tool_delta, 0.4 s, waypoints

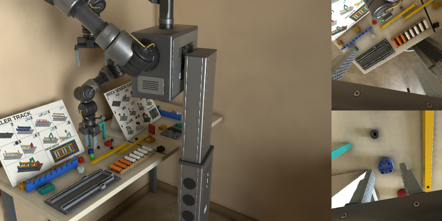R -385 805 1565, 1 100 0, 84 -1 -54, 46. L -330 344 1477, 0 100 0, 99 0 13, 110. Base. Camera 855, 1 36 93, 100 -2 0

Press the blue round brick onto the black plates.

R499498505501499499500 L501501500 B500500500
